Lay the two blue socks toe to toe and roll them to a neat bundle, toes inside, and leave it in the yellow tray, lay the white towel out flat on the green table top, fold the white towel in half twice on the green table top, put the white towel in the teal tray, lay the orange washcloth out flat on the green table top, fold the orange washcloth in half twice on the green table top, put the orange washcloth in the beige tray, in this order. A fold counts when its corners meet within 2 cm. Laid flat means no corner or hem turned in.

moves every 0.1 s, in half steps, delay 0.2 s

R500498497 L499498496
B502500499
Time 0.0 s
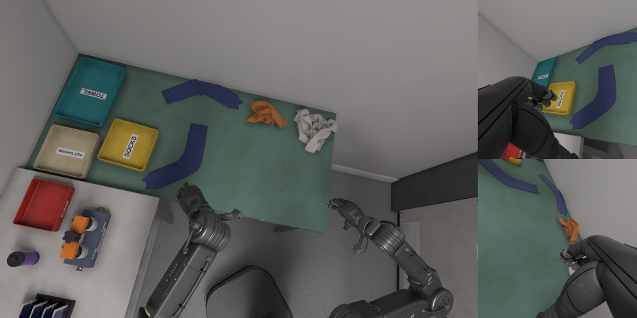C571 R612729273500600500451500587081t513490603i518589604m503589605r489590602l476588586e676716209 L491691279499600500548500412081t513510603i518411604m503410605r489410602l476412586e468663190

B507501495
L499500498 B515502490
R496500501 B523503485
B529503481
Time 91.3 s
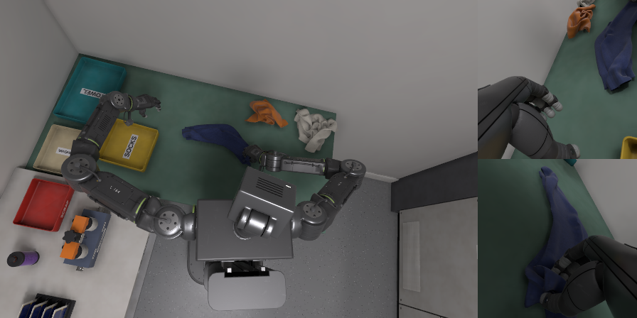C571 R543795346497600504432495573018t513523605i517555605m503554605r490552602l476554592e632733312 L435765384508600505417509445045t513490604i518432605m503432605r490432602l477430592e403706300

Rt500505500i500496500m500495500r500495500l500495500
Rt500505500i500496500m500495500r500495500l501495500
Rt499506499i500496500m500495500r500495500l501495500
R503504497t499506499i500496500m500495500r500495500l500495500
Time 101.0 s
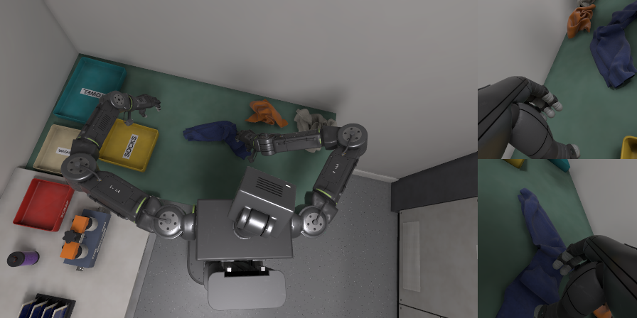C571 R534776355501600500432501573049t513509604i518570605m504570605r489571602l477572592e617697331 L435765384508600505417509445045t513490604i518432605m503432605r490432602l477430592e403705300

R522568486501514502500t501510498i500495499m500498499r500494500l500495500e507560496
R519562489501516502500t500499500i500499500m500499500l500499500
R513552491501514502500t500499500r500499500l500498500
R508542493500510500500t501514496i500492498m500495499
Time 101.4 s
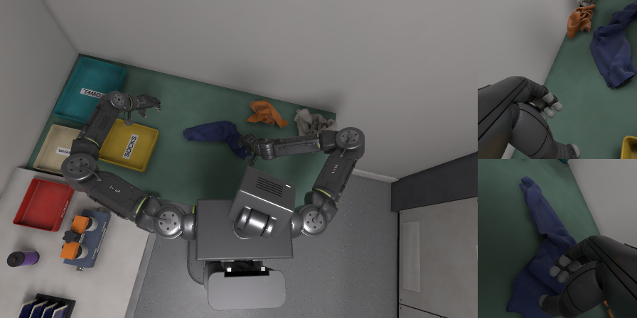C571 R537784353500600499436501577024t513521604i518557605m504559605r489558602l477560592e618704331 L435765384508600505417509445045t513490604i518432605m503432605r490432602l477430592e403705300

R505536496500506500500t500500501i500499500m500499500
R502530496t500506499i500497500m500498500
R502526496t501516495i499492498m500495499
R503520497t499496501i500502501m500500501
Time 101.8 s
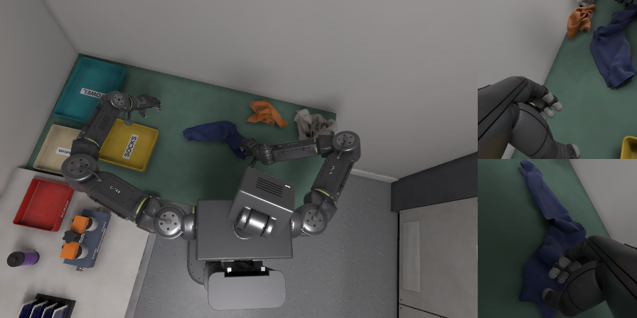C571 R538792352500600500441500581014t514528603i518553604m504557604r489557602l477559592e618711331 L435765384508600505417509445045t513490604i518432605m503432605r490432602l477430592e403706300

R503514497
Rt499487503
R502506499i500505501
Rt500496501i500506501
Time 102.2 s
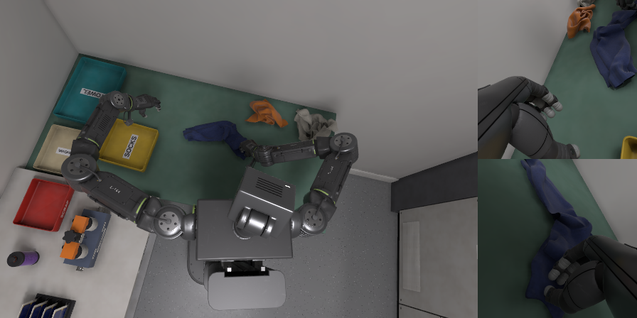C571 R538796352500600500441500581013t513528604i517552604m504555604r489557602l477558592e618714330 L435765384508600505417509445045t513490604i518432605m503432605r490432602l477430592e403705300

Rt500496501m499503501
Rt500496501i501507501
Rt500495500
Rt500497500r500499500l500498500
Rt500503501i500499501m500497501r500495500l500494500
Rt500503501i500498501
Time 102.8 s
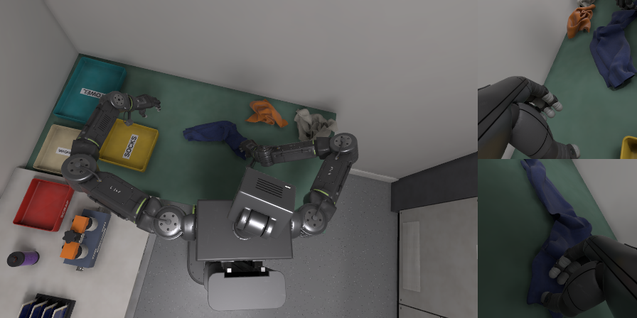C571 R538796352500600500441500581019t513523604i518555604m503556604r489557602l477558592e618714330 L435765384508600505417509445045t513490604i518432605m503432605r490432602l477430592e403706300

R503506497t500503501i500498501m500496501r500494500l500494500
Rt500505500i500496500m500495500r500494500l500494500
Rt500506500i500496500m500495500r500494500l500494500
Rt500506499i500496500m500495500r500494500l500493499
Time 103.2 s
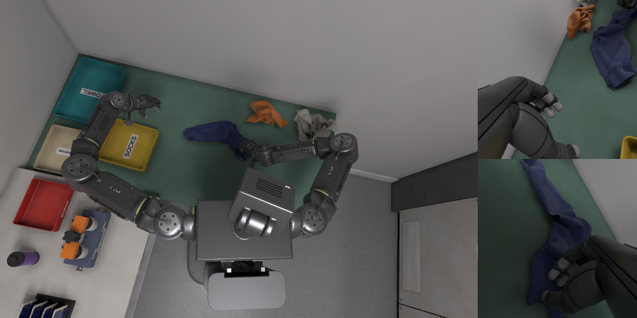C571 R538795352500600500441500581014t512526605i517552605m503552605r489551602l476551592e618714330 L435765384508600505417509445045t513490604i518432605m503432605r490432602l477430592e403706300

Rt500506499i500496500m500495500r500494500l501494499
Rt500506499i500496500m500495500r500494500l501494500
Rt500504500i500496500m500496500r500494500
Rt500504500i500496500m500496500r500495499l500497500
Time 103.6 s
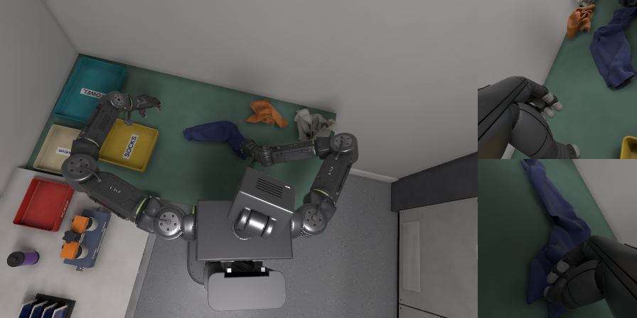C571 R538795352500600500441500581002t512532604i517546605m503546605r489544603l477543591e618714330 L435765384508600505417509445045t513490604i518432605m503432605r490432602l477430592e403706300

Rt500505500i500496500m500495500
Rt500506499i500496499
Rt500502499i500495499m501500500
Rt501516494i500493497m501496498
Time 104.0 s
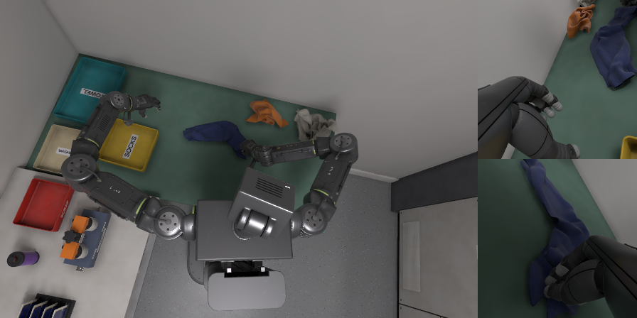C571 R538795352500600500441500581000t512533605i517543606m503543606r489538602l477540592e618714331 L435765384508600505417509445045t513490604i518432605m503432605r490432602l477430592e403706300

Rt504531484i499486493m501491495
Rt507543471i497479488m501487493
Rt507543470
R505504496t508540471
R508498493
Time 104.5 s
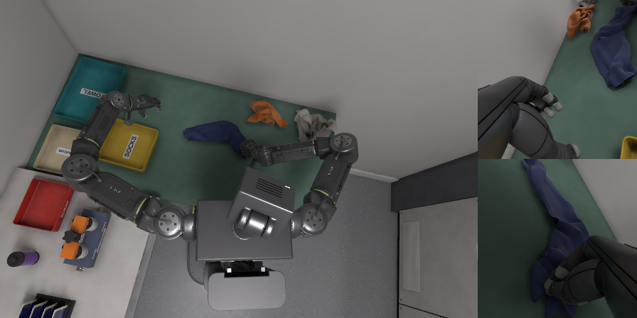C571 R538795352500600500441500581000t512537604i517537603m503543605r489538602l477540592e618714331 L435765384508600505417509445045t513490604i518432605m503432605r490432602l477430592e403706300

R511496488t507536473
R513496484500498500500t507536473i497481488m502485493
R517496480500496500500
R519496476t507537473m502485492
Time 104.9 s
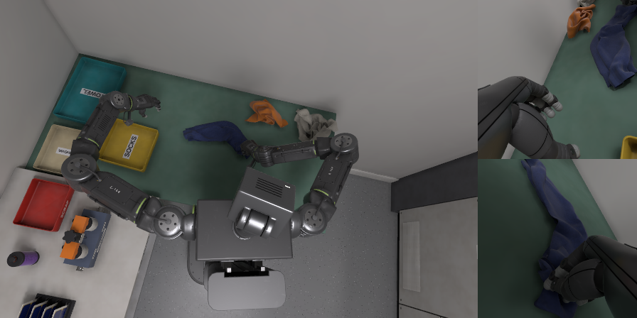C571 R539795352500600500441500581000t512541603i518538604m503543605r489538602l477540592e619714330 L435765384508600505417509445045t513490604i518432605m503432605r490432602l477430592e403706300

R523496472500496500500
R526498469500494500500i497480488e523492483
R529500467
R531500465498494501500e538508467
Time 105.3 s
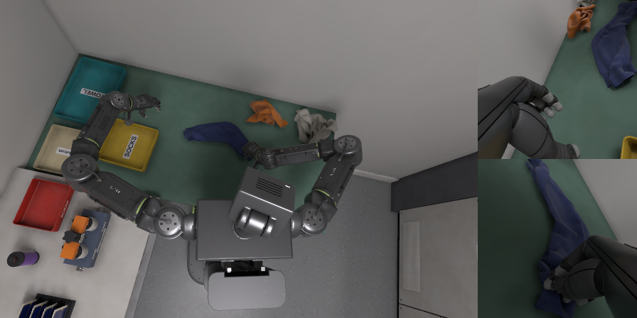C571 R541795348500600500440500580000t512542603i518538604m503543606r489538602l477540592e622714328 L435765384508600505417509445045t513490604i518432605m503432605r490432602l477430592e403706300

R526500472t507537473i497479487
R518500482
hold
R505500496m502484491
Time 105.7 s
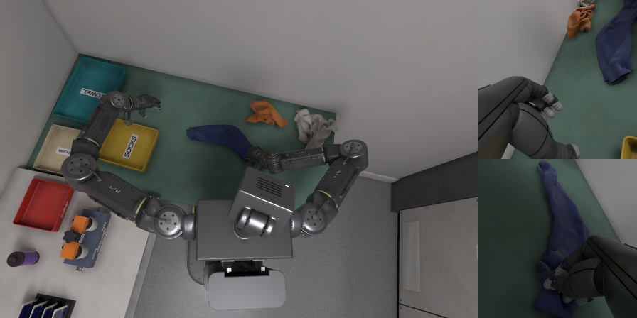C571 R546795343500600499438500578000t512543603i518539604m503543606r489538602l477540592e627714323 L435765384508600505417509445045t513490604i518432605m503432605r490432602l477430592e403705300

hold
hold
R498490501491498492500
R497480505481498484500
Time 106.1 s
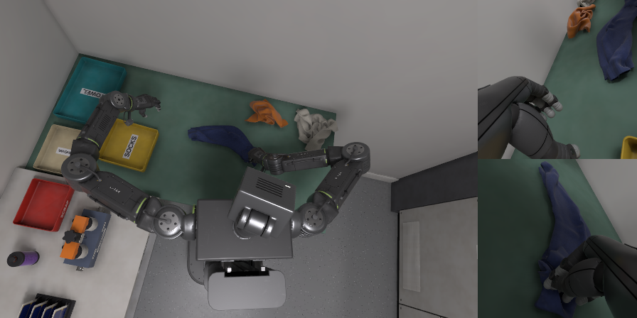C571 R547795343500600499437500578000t512543603i518539604m503543606r489538602l477540592e629715322 L435765384508600505417509445045t513490604i518432605m503432605r490432602l477430592e403705300

R492472509474496475500e457446542
R491472511469496474500e451450542 Le503500503
R488474513468494472500
R486478515468496472500
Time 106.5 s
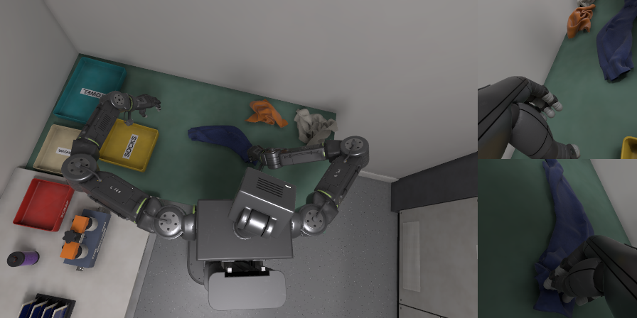C571 R547792343508599489437513576000t512543603i518539604m503543606r489538602l477540592e625710326 L435765384508600505417509445045t513490604i518432605m503432605r490432602l477430592e403706300

R483484517467496471500
R481488521465498469500
R477490525463500469500
R474492528461500467500
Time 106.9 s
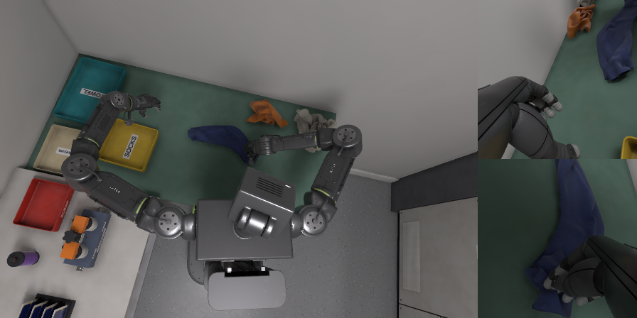C571 R545789345524593472439537570000t512543603i518539604m503543606r489538602l477540592e615702333 L435765384508600505417509445045t513490604i518432605m503432605r490432602l477430592e403705300

R472494529461500467500
R471496528463500469500
R472498526467500473500
R474502525472500477500e413522519
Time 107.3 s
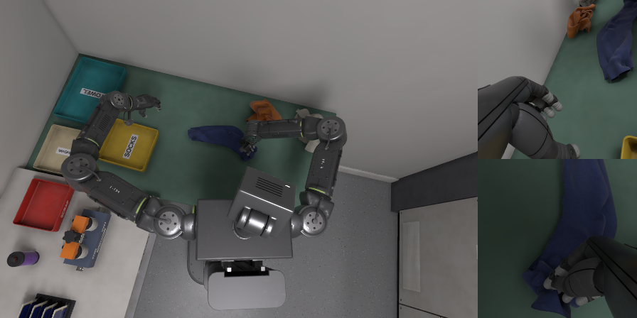C571 R542788350540579454448561560000t512543603i518539604m503543606r489538602l477540592e601700339 L435765384508600505417509445045t513490604i518432605m503432605r490432602l477430592e403705300

R474508525476500481500
R474512525479500481500
R475516526479500481500
R476518524480500483500
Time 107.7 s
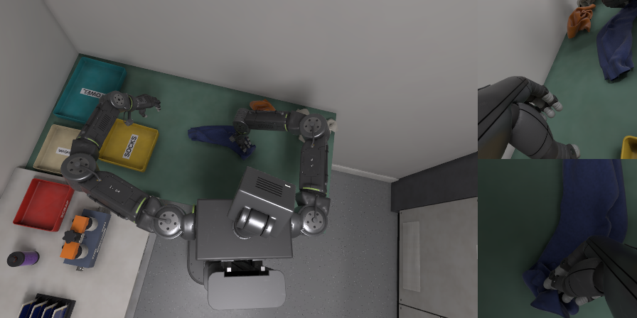C571 R538788354549565442457576549000t513543603i518539604m503542606r489538602l477540592e588703343 L435765384508600505417509445045t513490604i518432605m503432605r490432602l477430592e403705300

R485514516485498486500
hold
R498502501497500497500
R502500499500500500500
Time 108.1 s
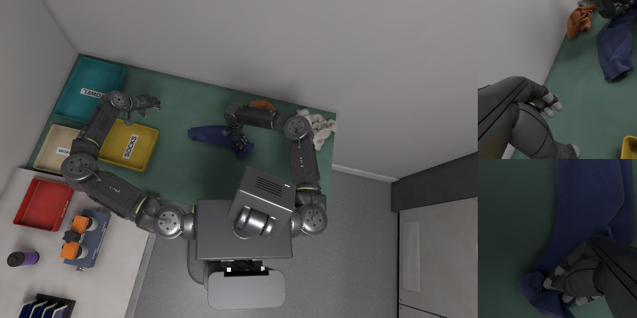C571 R534790358555553435465585540000t512543603i518539604m503542606r489538602l477540592e576710343 L435765384508600505417509445045t513490604i518432605m503432605r490432602l477430592e403705300

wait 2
R502498499t507536473m502486492
R500496500t505526484i498487493m501492495r500504501l499504501
R498494501t502502497i499502499m501503498r500508500l499509501
R497492503501500502500t501484501i501513502m501511500r500513500l499514501
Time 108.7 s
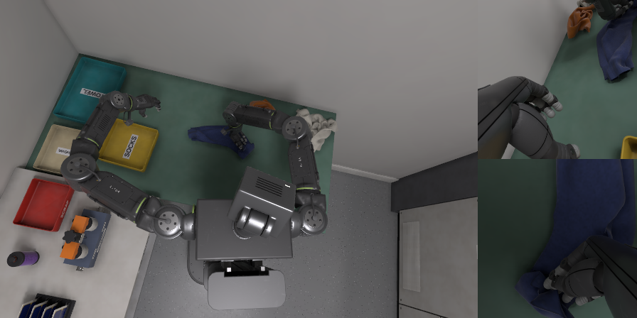C571 R534790358555553435465585539000t512543603i518539604m503542606r489538602l477540592e574711343 L435765384508600505417509445045t513490604i518432605m503432605r490432602l477430592e403705300

R492488509507500505500t501480502i501514501m501511500r500509500l501511499
R488482513512500511500t501477502i500512501m501511500r500509500l501508499
R486476517517500514500t500487501m501505500
R487472516520500517500t500498500m500501500e518466503
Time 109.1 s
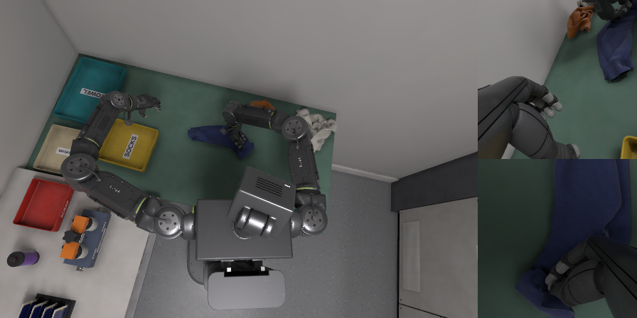C571 R533789359555554436464584540003t512534603i518548605m503551605r489549602l476552593e574710343 L435765384508600505417509445045t513490604i518432605m503432605r490432602l477430592e403705300

R492468509524500522500m500499500
R498464501531500526500t500503500
R505460493535500531500m500499500
R509460489536500532500
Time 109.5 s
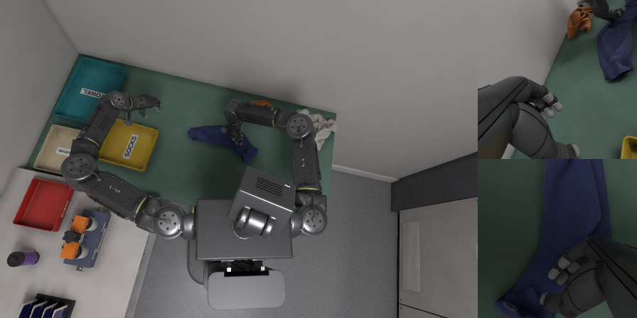C571 R531786362550565442458576549018t513523604i518553605m504555605r489554602l477556592e578705343 L435765384508600505417509445045t513490604i518432605m503432605r490432602l477430592e403705300

R512464487537500534500
R511470485537502534500
R514478483537502534500
R514484480536500532500e570476477
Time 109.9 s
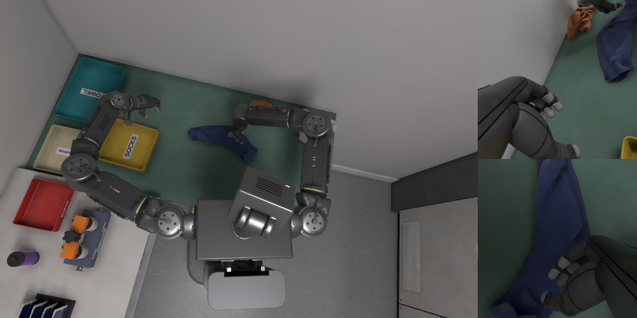C571 R531781362538582457446557562016t513525604i518553605m504554605r489554602l477556592e590696342 L435765384508600505417509445045t513490604i518432605m503432605r490432602l477430592e403705300

R517488477536500532500
R521492472534500534500
R525494468536498535500
R528494465537498534500
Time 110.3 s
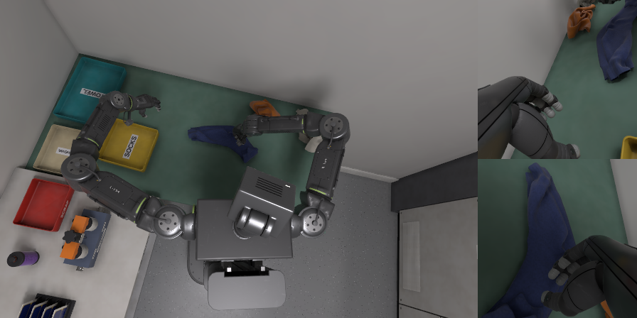C571 R533778360522595476439532572016t513525604i518553605m504554605r489554602l477556592e602692338 L435765384508600505417509445045t513490604i518432605m503432605r490432602l477430592e403705300

R531496463537500534500
R530496464536500532500
R522498473526500525500
hold
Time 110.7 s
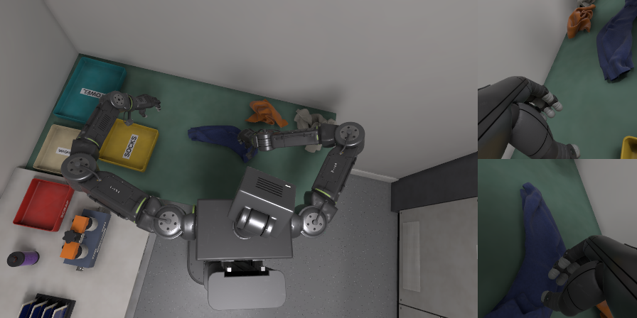C571 R536778356504600496435506575016t513525604i518553605m504554605r489554602l477556592e617698332 L435765384508600505417509445045t513490604i518432605m503432605r490432602l477430592e403705300

R506500492
hold
hold
hold
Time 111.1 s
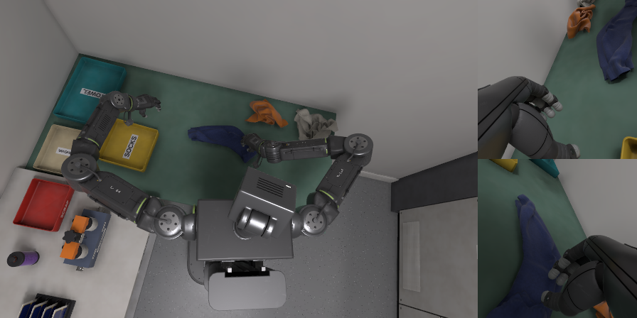C571 R538777353493600507435490575016t513525604i518553605m504554605r489554602l477556592e625705326 L435765384508600505417509445045t513490604i518432605m503432605r490432602l477430592e403705300

R517508486505500503500t500496500i500504500m500504500r500504500l500504500
R529518472509500508500t500493500i500508500m500507500r500507500l500507500e534528468
R540526463512500511500
R540528463513498512500
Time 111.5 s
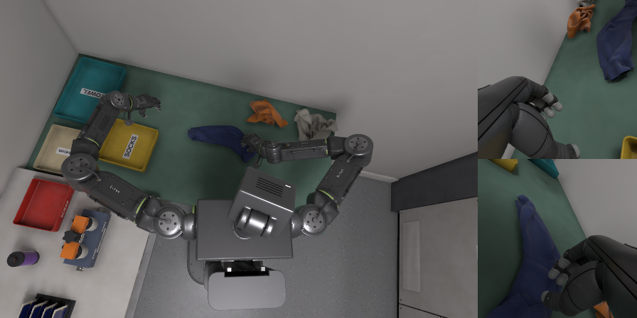C571 R538778353493599508435489575018t513524604i518554605m504555605r489555602l477557592e626706325 L435765384508600505417509445045t513490604i518432605m503432605r490432602l477430592e403705300

R535528467513498512500
R529528472515498511500
R521528479515500511500
R517528486515498511500
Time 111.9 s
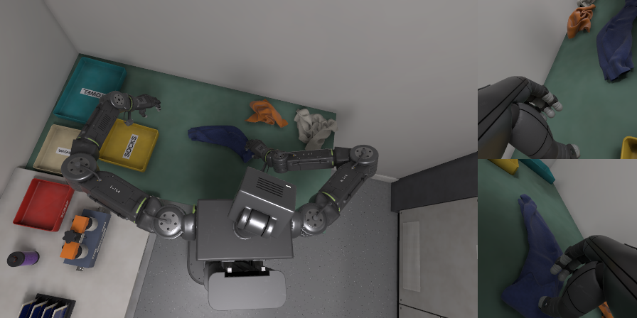C571 R544782348487598515435480574030t513518604i518561605m504561605r489561602l477563592e634712317 L435765384508600505417509445045t513490604i518432605m503432605r490432602l477430592e403705300

R512528492511500509500
R505530496
R498532501
R494532505
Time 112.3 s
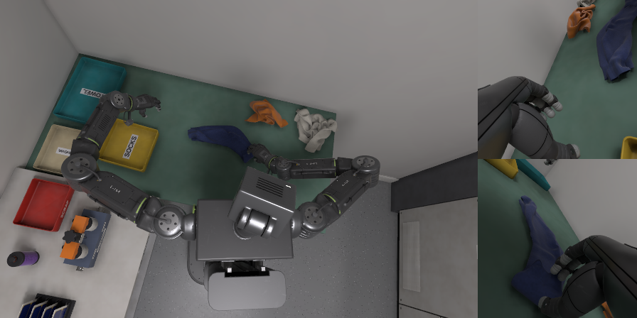C571 R547786345481596522436471571031t513518604i518561605m504561605r489561602l477563592e638719311 L435765384508600505417509445045t513490604i518432605m503432605r490432602l477430592e403705300

R489532512
R487530516
R489520512
hold
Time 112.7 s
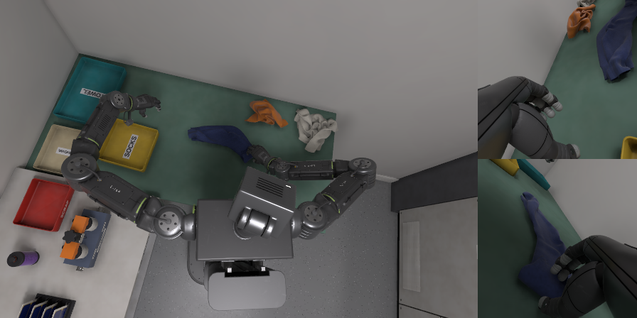C571 R546792346480595523437469571031t513518604i518561605m504561605r489561602l477563592e636723311 L435765384508600505417509445045t513490604i518432605m503432605r490432602l477430592e403705300

hold
R500502500
hold
Rt500499501
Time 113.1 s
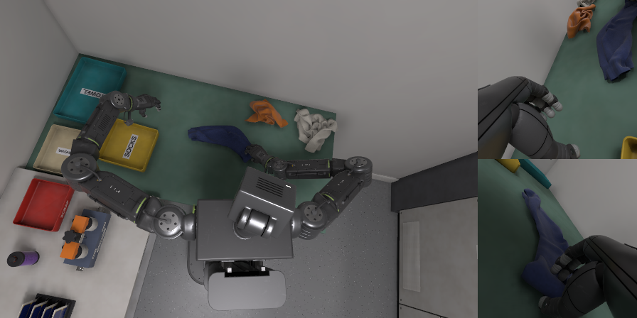C571 R544794348480595523437469571030t513518604i518561605m504561605r489561602l477563592e635724313 L435765384508600505417509445045t513490604i518432605m503432605r490432602l477430592e403705300

Rt500501500i500498500m500498500r500498500l500497500
R500502500t500504500i500496500m500496500r500496500l500495500
R498502501i500496500m500496500r500496500l500495500
Rt500503500i500496500m500496500r500496500l500495500
R498500501t500503500i500496500m500495500r500496500l500495500
Ri500496500r500496500l500495500
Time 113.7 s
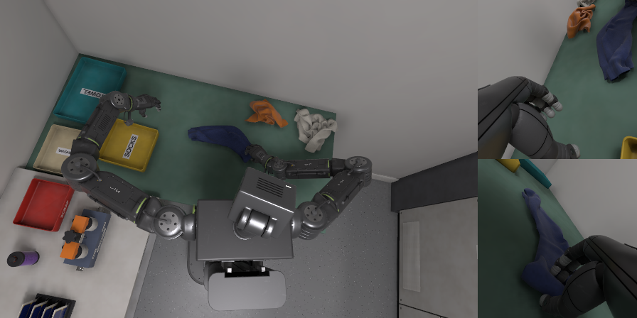C571 R544794348480595523437470571024t513521604i518558605m504558605r489558602l477559592e634725313 L435765384508600505417509445045t513490604i518432605m503432605r490432602l477430592e403705300

R498500501t500503500i500496500m500495500r500496500l500495500
R498500501t500503500i500495500m500495500r500496500l500495500
R498498501t500503500i500495500m500495500r500496500l500495500
Rt500503500i500495500m500495500r500495500l500494500
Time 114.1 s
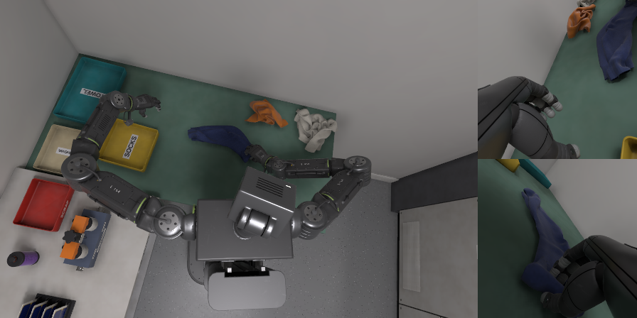C571 R544794349480595523437469571017t513524604i518554605m504553605r489553602l477553592e634725313 L435765384508600505417509445045t513490604i518432605m503432605r490432602l477430592e403705300

Rt500504500i500495500m500495500r500495500l500494500
Rt500504500i500494500m500494500r500495500l500494500
Rt500505500i500494499m500494499r500495500l500494500
Rt500506500i500493499m500493499r500495500
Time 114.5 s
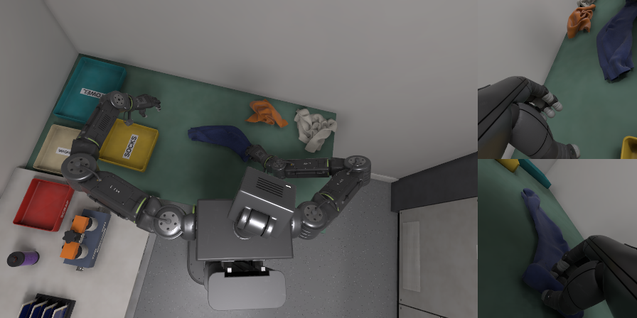C571 R544794349480595523437469571009t513526604i518549606m504548606r489548602l476546592e634725314 L435765384508600505417509445045t513490604i518432605m503432605r490432602l477430592e403705300

Rt500507500i500493499m500493499r500495500
Rt500503499i500493498m500493499r500495500
R502502499t500508498i499496499m500496498
Rt501516496i499493498m501494497
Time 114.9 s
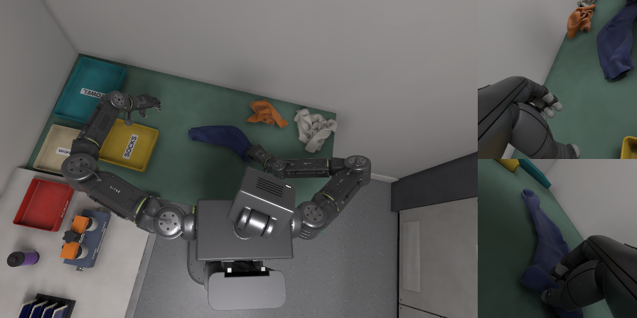C571 R543794349480595523437469571006t513526606i518545606m503544607r489542602l476540592e634725314 L435765384508600505417509445045t513490604i518432605m503432605r490432602l477430592e403705300

Rt502523494i499492497m501493497
Rt502524492i499489496m501492496
hold
R499500498496500498500t502523492
